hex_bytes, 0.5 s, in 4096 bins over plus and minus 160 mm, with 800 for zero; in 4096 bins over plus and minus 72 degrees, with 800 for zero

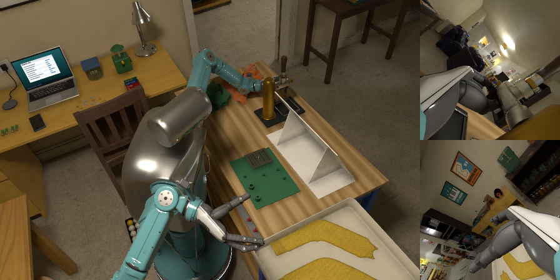R 21 742 407, 98 -1 19, 19 29 -94, 96, tips 15 -12 123, 21 106 124, 4 106 125. L 258 1063 1301, 59 -15 -79, -80 -1 -60, 8, tips 18 -29 125, 23 -58 125, 6 -45 63. Base. Camera 1223, -8 73 68, 99 11 0

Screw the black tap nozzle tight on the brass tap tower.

8008008008008008000008008008008008008008008008007F37F380E73B8017E2D347D38548057D876C80F80080E840800800800
